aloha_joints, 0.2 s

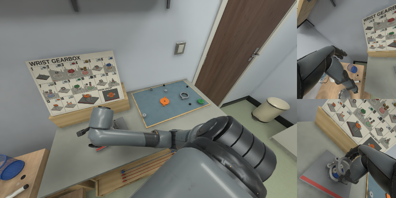R joints 18 18 -44 121 -8 -102 57, 492 -56 104, 1 -2 -100, 99 -15 1, 64, tips 17 8 124, 27 88 125, 6 89 124, -14 43 56. L joints 89 87 -48 111 -96 103 -115, 480 218 432, 0 0 -100, -92 -40 0, 96, tips 17 13 122, 29 -106 123, 6 -107 125, -18 -107 121. Torso joints 724. Base. Head -38 45. Camera 114 -50 601, 55 -44 -71, -62 -78 0
[1.560, 1.522, -0.834, 1.943, -1.684, 1.793, -2.006, 1.00, 0.017, 0.013, 0.122, 0.029, -0.106, 0.123, 0.006, -0.107, 0.125, -0.018, -0.107, 0.121, 0.320, 0.307, -0.776, 2.115, -0.133, -1.774, 0.996, 0.67, 0.017, 0.008, 0.124, 0.027, 0.088, 0.125, 0.006, 0.089, 0.124, -0.014, 0.043, 0.056, 0.724, 0.000, 0.000, 0.000, -0.671, 0.786]

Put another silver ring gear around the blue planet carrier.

[1.559, 1.522, -0.834, 1.942, -1.684, 1.792, -2.006, 1.00, 0.017, 0.013, 0.122, 0.029, -0.106, 0.123, 0.006, -0.107, 0.125, -0.018, -0.107, 0.121, 0.321, 0.307, -0.775, 2.115, -0.132, -1.773, 0.995, 0.51, 0.018, 0.035, 0.121, 0.026, 0.076, 0.125, 0.006, 0.077, 0.123, -0.014, 0.043, 0.056, 0.724, 0.000, 0.000, 0.000, -0.670, 0.786]
